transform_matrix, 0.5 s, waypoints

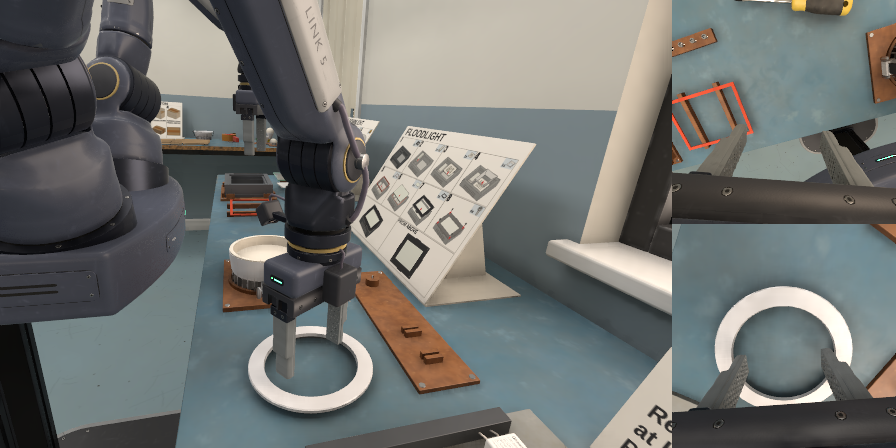R 348 -296 25, -1 0 -100, 82 57 0, 74. L 319 209 196, 1 0 -100, -37 -93 -1, 74. Base. Camera 263 -646 293, 27 91 -31, 96 -27 6
right matrix: -0.572 0.820 -0.007 0.348 0.821 0.572 0.002 -0.296 0.005 -0.005 -1.000 0.025; gripper: 0.074
left matrix: 0.929 -0.370 0.005 0.319 -0.370 -0.929 0.004 0.209 0.004 -0.005 -1.000 0.196; gripper: 0.074
base: 0.000 0.000 0.000

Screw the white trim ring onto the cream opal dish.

right matrix: -0.572 0.820 -0.006 0.347 0.820 0.572 0.002 -0.297 0.005 -0.004 -1.000 0.013; gripper: 0.096
left matrix: 0.929 -0.369 -0.002 0.319 -0.369 -0.929 -0.002 0.209 -0.001 0.002 -1.000 0.195
